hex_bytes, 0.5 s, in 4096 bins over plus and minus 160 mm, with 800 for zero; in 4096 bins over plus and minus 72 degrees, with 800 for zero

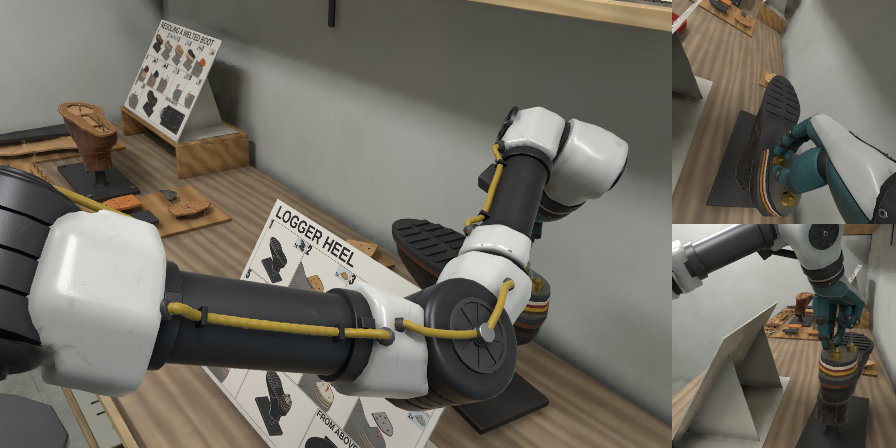R 252 420 742, 0 100 0, -21 0 98, 11, tips 14 33 124, 24 59 126, 6 60 125, -10 43 56, -22 42 50. Base. Camera 658, 2 44 90, 100 -4 0

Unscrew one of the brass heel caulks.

8077FF7FB803802D0DCA17FC7CA7FD8038488037FF826804800800800800800800800800800
